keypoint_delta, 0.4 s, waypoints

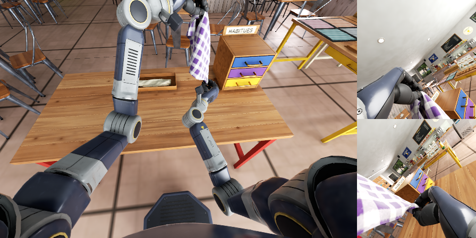R 132 424 525, -16 10 98, 99 0 16, 0, tips 16 46 121, 21 56 124, 4 55 124, -13 54 122, -28 56 109. L 79 141 532, 62 57 53, -44 82 -37, 0, tips 14 -40 125, 22 -51 126, 2 -50 126, -13 -47 121, -28 -49 109. Base. Head -6 54. Camera 662, 0 81 58, 100 0 0

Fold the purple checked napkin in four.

R500500500t503520490i499487495m501494498r500498500l500498500 L500500500500500500500500500t504466483i497519491m503510494r500500500l500499500 B500500500
